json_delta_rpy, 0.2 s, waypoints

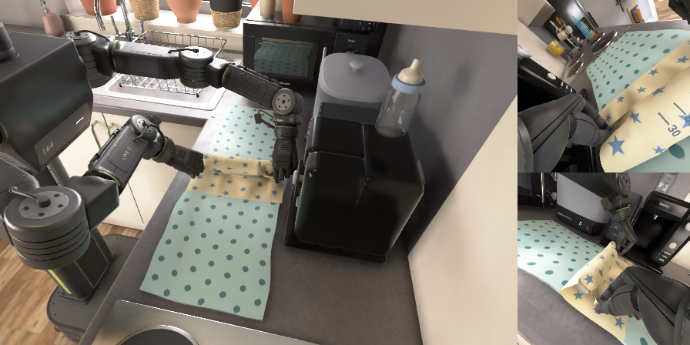R 432 62 33, 0 35 -94, 100 8 3, 0, tips 10 35 105, 14 44 106, 5 38 53, -9 36 47, -19 35 42. L 653 83 28, 0 0 -100, -13 99 0, 0, tips 12 -33 106, 14 -43 105, 5 -38 52, -9 -36 47, -18 -35 43. Camera 709 -511 615, -13 71 -69, 98 21 3

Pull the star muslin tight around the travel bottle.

{"right": {"position": {"x": -0.2, "y": 0.1, "z": 0.0}, "thumb": {"thumb_x": 4.4, "thumb_y": 22.0, "thumb_z": -9.5}, "index": {"index_x": 4.3, "index_y": -21.6, "index_z": -10.6}, "middle": {"middle_x": 0.0, "middle_y": 0.0, "middle_z": -0.1}, "ring": {"ring_x": 0.3, "ring_y": -0.2, "ring_z": 0.1}, "little": {"little_x": 0.5, "little_y": -0.8, "little_z": 0.6}}, "left": {"position": {"x": 0.0, "y": -0.2, "z": 0.1}, "thumb": {"thumb_x": 3.0, "thumb_y": -23.2, "thumb_z": -9.9}, "index": {"index_x": 3.8, "index_y": 18.2, "index_z": -8.7}, "middle": {"middle_x": 0.0, "middle_y": 0.0, "middle_z": -0.1}, "ring": {"ring_x": -0.4, "ring_y": 0.6, "ring_z": 0.5}, "little": {"little_x": 0.5, "little_y": 0.8, "little_z": 0.7}}}
